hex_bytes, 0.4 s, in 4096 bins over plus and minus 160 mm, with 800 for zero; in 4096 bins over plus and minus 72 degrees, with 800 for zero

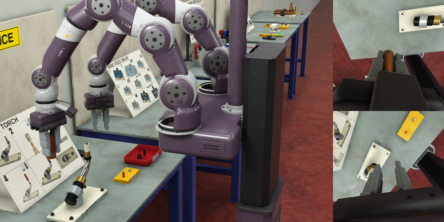R -241 625 1703, -1 100 0, 94 0 33, 30. L -348 585 1401, 0 100 0, 62 0 78, 25. Base. Camera 1668, 0 32 95, 100 1 0

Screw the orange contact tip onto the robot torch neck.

921A3AA9B800800800ADF8008057FE800800800FFF800800800
